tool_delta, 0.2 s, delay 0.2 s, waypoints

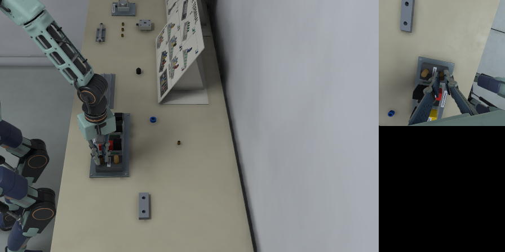R -207 1094 916, 0 100 -1, -86 0 -51, 14. Camera 1157, 5 71 70, 100 -7 0

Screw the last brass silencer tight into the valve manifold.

R499502502498500601486
